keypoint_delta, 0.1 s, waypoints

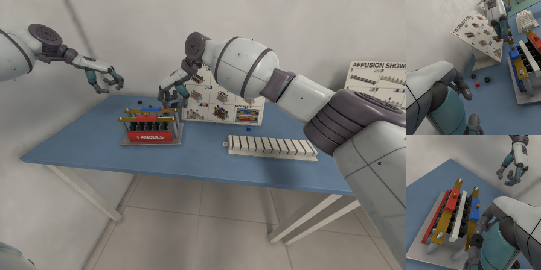R -124 299 536, 0 100 0, -98 0 20, 12, tips 25 35 133, 26 80 135, 9 55 79. L -436 267 639, 13 99 6, -91 14 -39, 18, tips 25 -32 134, 25 -85 135, 9 -55 92. Camera 420, 0 65 76, 100 0 0

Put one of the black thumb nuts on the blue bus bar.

R502503499495501502504501500t500502499i501497499m500500500 L500500500496501498504500502t500500500i500499500m500500500
